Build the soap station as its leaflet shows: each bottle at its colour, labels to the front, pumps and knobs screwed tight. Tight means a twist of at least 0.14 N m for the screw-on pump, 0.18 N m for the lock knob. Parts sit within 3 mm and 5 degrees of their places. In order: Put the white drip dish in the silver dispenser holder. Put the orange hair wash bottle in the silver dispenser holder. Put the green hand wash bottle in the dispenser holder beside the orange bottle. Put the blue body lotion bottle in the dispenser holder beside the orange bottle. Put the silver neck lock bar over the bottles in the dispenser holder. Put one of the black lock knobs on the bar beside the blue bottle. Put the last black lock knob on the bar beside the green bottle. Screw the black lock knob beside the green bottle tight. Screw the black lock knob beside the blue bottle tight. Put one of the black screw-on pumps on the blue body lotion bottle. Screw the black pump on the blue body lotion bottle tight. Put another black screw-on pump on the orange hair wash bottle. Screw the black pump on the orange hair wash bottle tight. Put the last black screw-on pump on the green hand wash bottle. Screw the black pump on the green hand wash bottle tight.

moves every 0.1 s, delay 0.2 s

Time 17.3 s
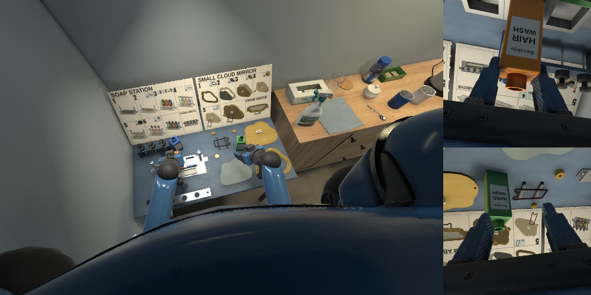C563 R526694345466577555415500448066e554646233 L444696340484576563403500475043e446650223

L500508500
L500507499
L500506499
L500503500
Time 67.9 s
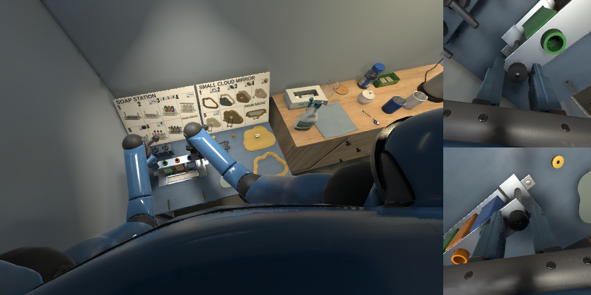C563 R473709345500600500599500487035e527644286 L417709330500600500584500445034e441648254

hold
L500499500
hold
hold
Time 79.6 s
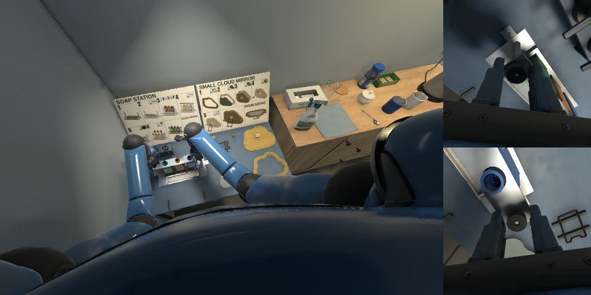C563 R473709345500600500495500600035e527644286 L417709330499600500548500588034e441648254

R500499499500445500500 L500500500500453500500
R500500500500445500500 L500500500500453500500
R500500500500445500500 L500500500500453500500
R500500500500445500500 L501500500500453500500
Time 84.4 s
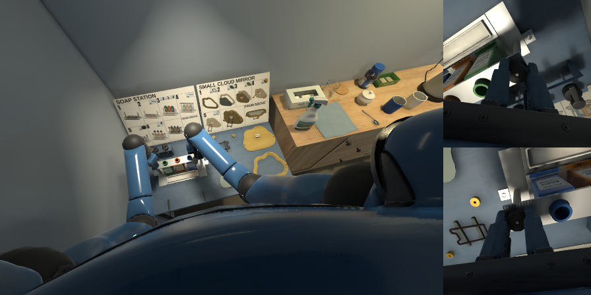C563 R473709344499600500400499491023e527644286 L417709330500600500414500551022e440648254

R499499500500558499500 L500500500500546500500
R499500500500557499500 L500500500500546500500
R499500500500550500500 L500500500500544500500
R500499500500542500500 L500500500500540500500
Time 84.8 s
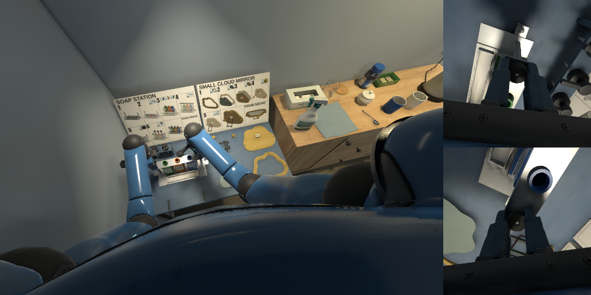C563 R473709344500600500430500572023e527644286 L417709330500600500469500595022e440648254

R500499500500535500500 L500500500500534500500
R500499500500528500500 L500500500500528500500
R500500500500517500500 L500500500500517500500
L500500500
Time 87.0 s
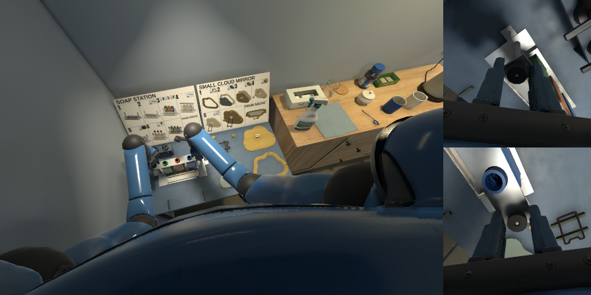C563 R473709344500600500503500600034e527644286 L417709330500600500553500585033e441648254

R502483499503491500505 L501482501500484500500
R505491497506482501510 L502492504500468500504
R515498493510471500500 L503497510500456500500
R525501488514463498512 L504497517500449500509
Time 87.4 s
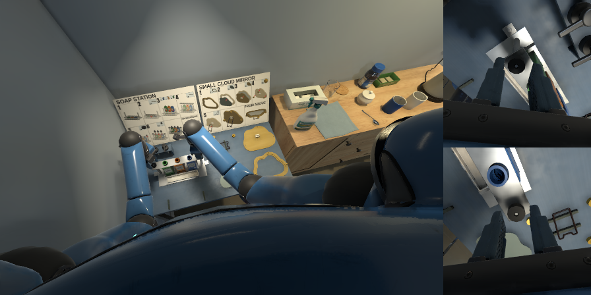C563 R473703345499600501500499600034e528644285 L417703330500600500549500587033e441648254

R532503483515461496500 L505499523500447500500
R535503481516461494509 L506501526500447500503
R535503481516461492500 L507503528500446500500
R535504482517461491505 L507504528500446500500
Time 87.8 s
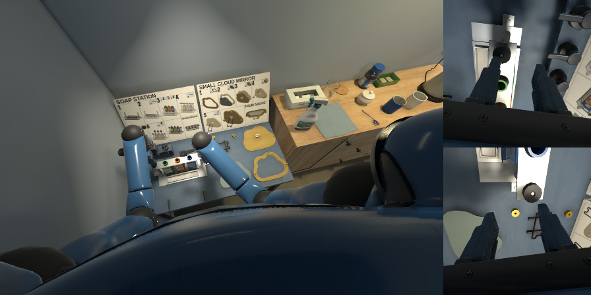C563 R483703340496598520448481583054e541649271 L419702337500600500472500596042e440646260

R534504483517462490500 L506506529501446500500
R533503483518463488500 L507506529501447500500
R533502482518464487500 L506505526500446500500
R532502482518466486500 L506505521500447500505
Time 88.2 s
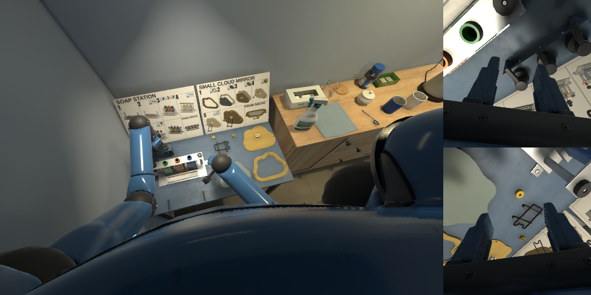C563 R496704333491592538412475540068e560650251 L421704348500600500416500554046e438642272

R527502485516472487500 L504504513501454500500
R520501489512480489505 L502503507501463500500
R510500494507489494500 L500501503500478500500
L499500500500493500497
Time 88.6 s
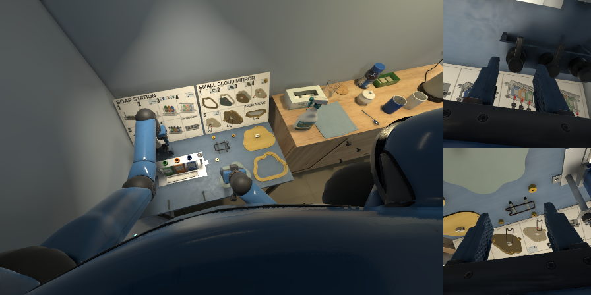C563 R511705325483582555402491484068e576643234 L424706359500600500403500477046e438636281

L499500500
hold
R500500500500500500497
hold
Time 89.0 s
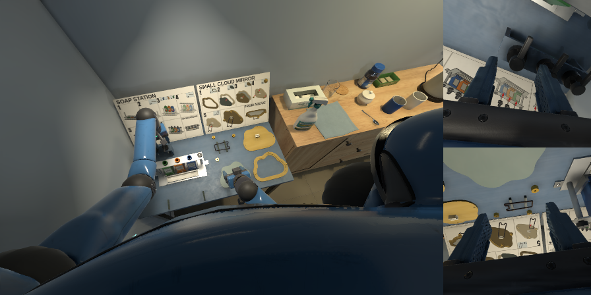C563 R514705323481578560405500470073e579641231 L424707360500600500412500452048e438636283

hold
L500516499500500500495
L500531499500499500494
L499530500
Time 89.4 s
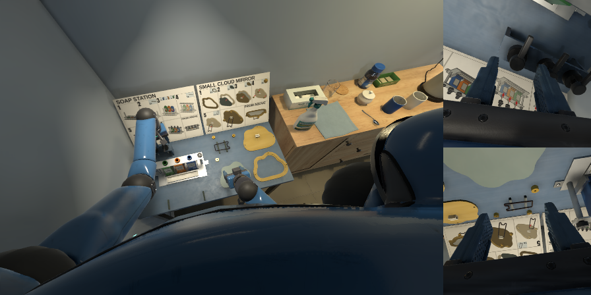C563 R514705323481578560405500470070e579641231 L424707360500600500412500452048e438636282

L499520501
L500510500
hold
hold
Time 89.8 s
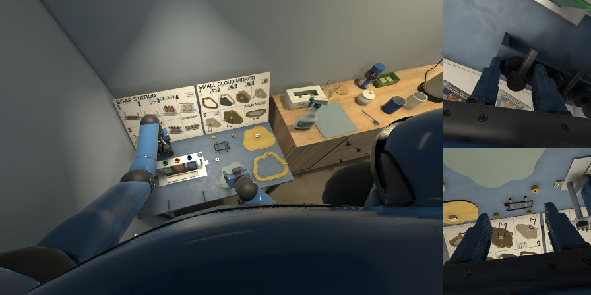C563 R514705323481578560405500470070e579641231 L424719360500600500413500451042e437633286

L500500499500500500478
hold
hold
hold
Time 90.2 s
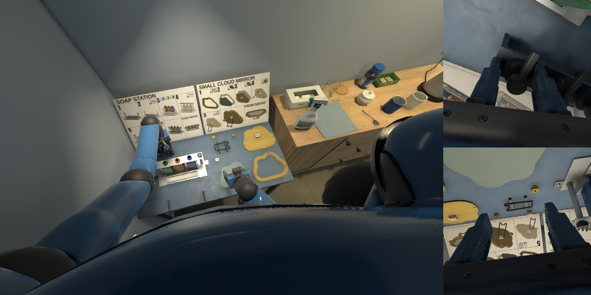C563 R514705323481578560405500470070e579641231 L424719360500600500413500451042e437633286

hold
hold
hold
hold
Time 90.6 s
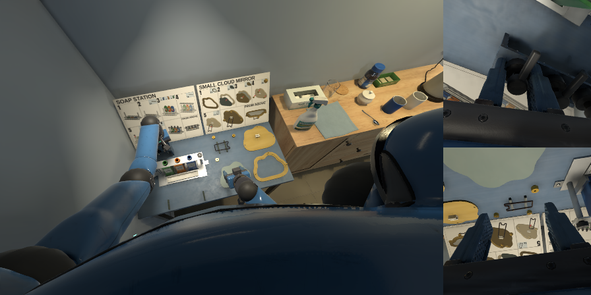C563 R514705323481578560405500470070e579641231 L424719360500600500413500451030e437633286

L500489500
L500478500
L500472500
L501470499
L502471499
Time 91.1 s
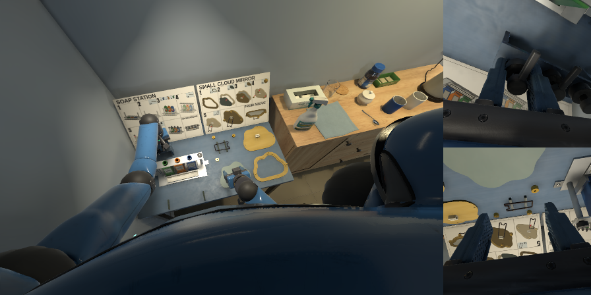C563 R514705323481578560405500470070e579641231 L424715360500600500413500451030e438635284

L505476497
L516477492
L528476486
L540475479
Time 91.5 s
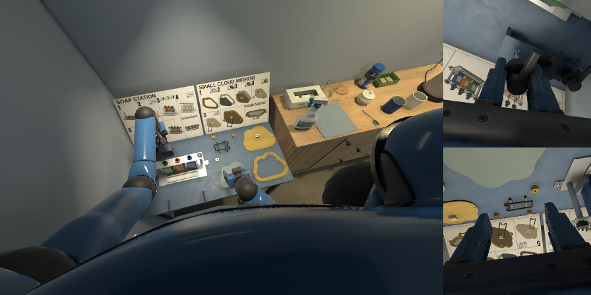C563 R514705323481578560405500470070e579641231 L425702360500600500413500451030e439637281

L548475474
L552480472
L551488473
L541496478
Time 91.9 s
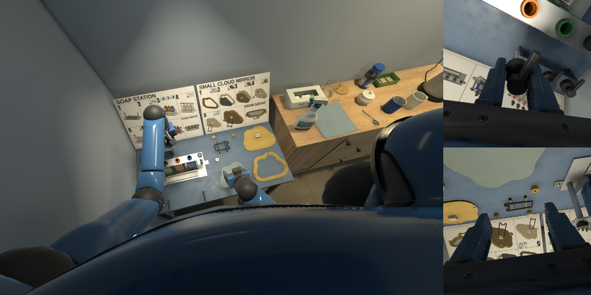C563 R514705323481578560405500470070e579641231 L441691351499600500413500451030e445642272

L529501485
L515502492
L504501498
hold
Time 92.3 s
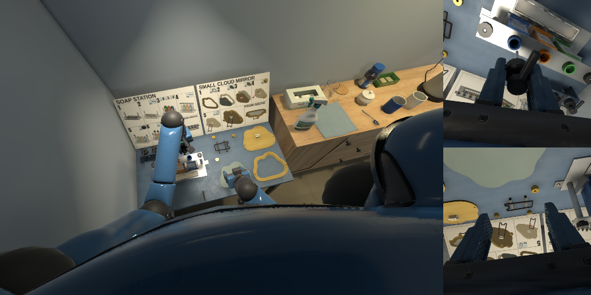C563 R514705323481578560405500470070e579641231 L459688342499600500413499451030e450645264

hold
L501508500
L501517500
L500523500501499500500
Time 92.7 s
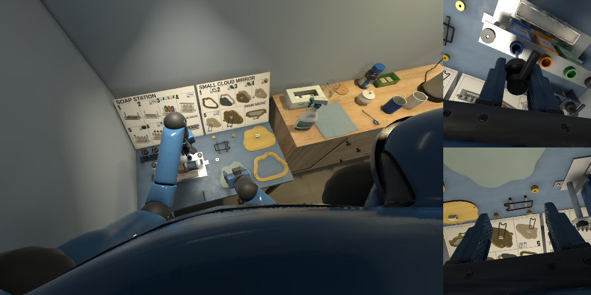C563 R514705323481578560405500470070e579641231 L460689341500600500413500451030e451645263

L500525500
L500524500500500499500
L500520500
L500515500
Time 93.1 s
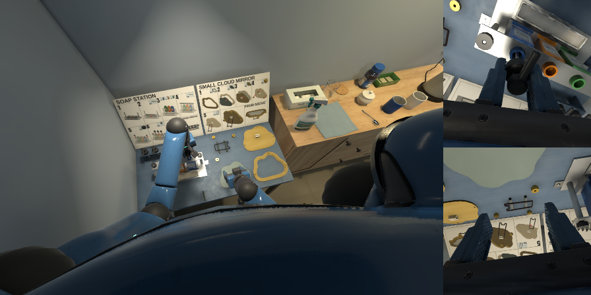C563 R514705323481578560405500470070e579641231 L460698341500600500413500450030e450646262

L500511499
L500506500
L500504500
L500503500
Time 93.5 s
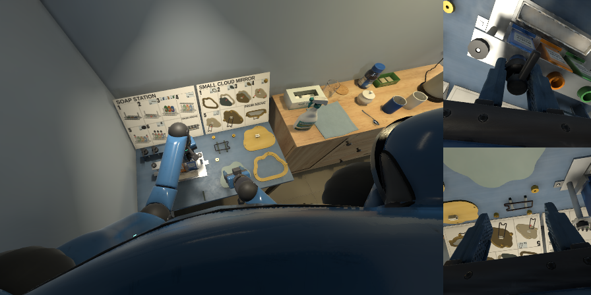C563 R514705323481578560405500470070e579641231 L460705341500600500413500450030e450646262

L500502500
hold
hold
L500501500
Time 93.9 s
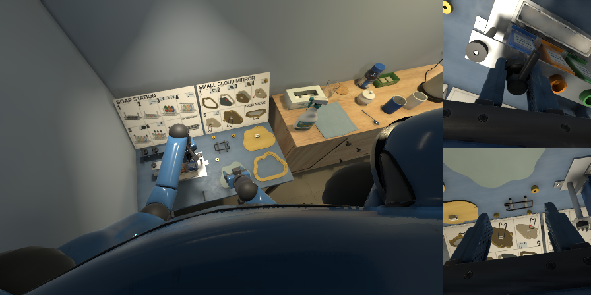C563 R514705323481578560405500470070e579641231 L460707341500600500413500450030e450646262

L500502500500501500500
L500502499500506500500
L500501500500513500500
L500501500500531500500
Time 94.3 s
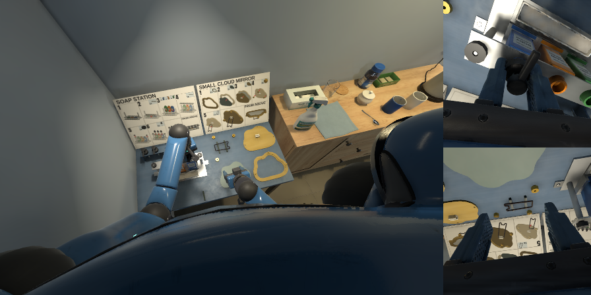C563 R514705323481578560405500470070e579641231 L460707341500600500413500451030e450646262

L500501500500548500500
L500501500500555500500
L500501500500556500500
L500501500500556500500
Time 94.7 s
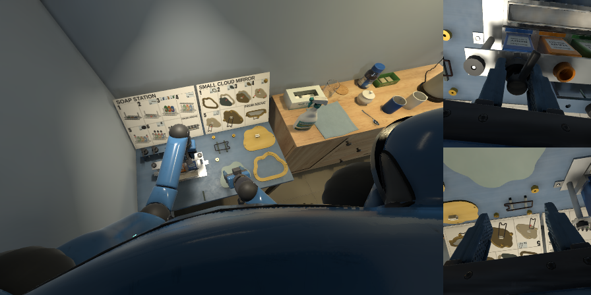C563 R514705323481578560405500470070e579641231 L460707342500600500400500494030e450646262

L499501500500557500500
L499501500501557500500
L499501500501557500500
L499501500501556501500
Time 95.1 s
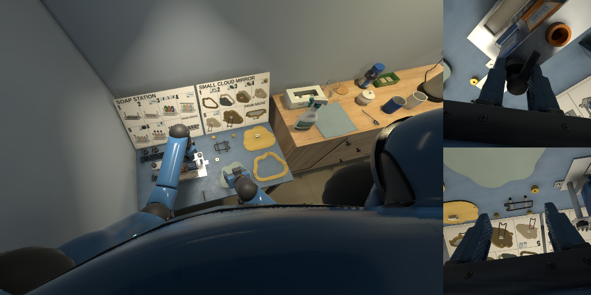C563 R514705323481578560405500470070e579641231 L460708342501600500430501572030e450646262

L500501501501556501500
L500501501500556501500
L499501501500557500500
L499501501501556500500
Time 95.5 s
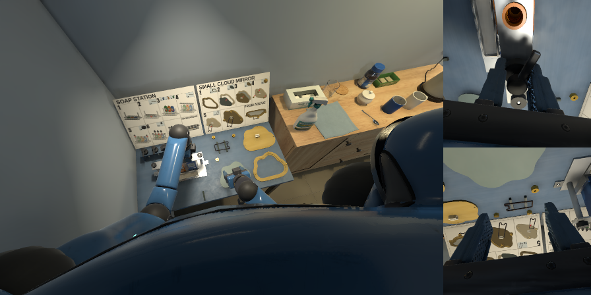C563 R514705323481578560405500470070e579641231 L460708341500600500509500600030e450646262

L500501501501556500500
L500501501501556500500
L500501501500553500514
L500501501500534500512
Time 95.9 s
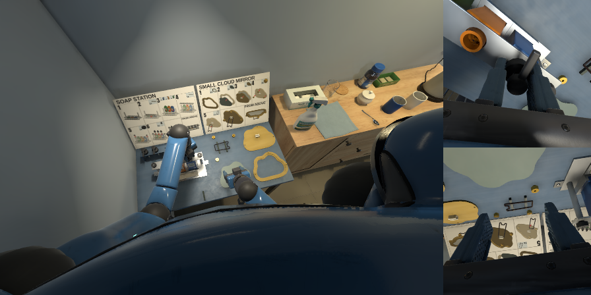C563 R514705323481578560405500470070e579641231 L460708341500600500581500558030e450646262

L500501501501513500500
hold
L500500500500500500500
hold
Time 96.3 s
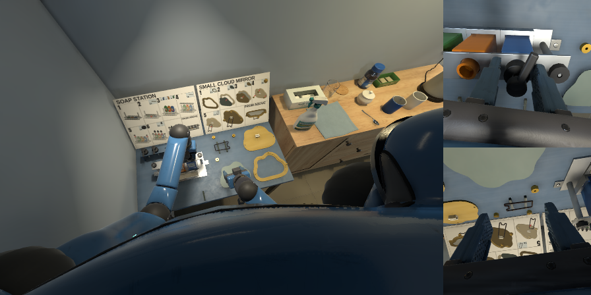C563 R514705323481578560405500470070e579641231 L460708342500600500600500509044e450646262

hold
hold
hold
L500493500500497500500
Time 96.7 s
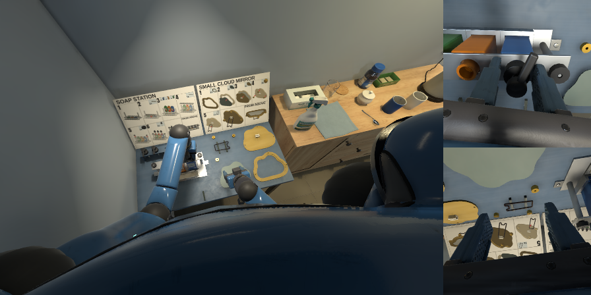C563 R514705323481578560405500470070e579641231 L460708342500600500600500509042e450646262

L500485499500493500500
L500479499500485500500
L500477500500476500500
L500483500500463500500
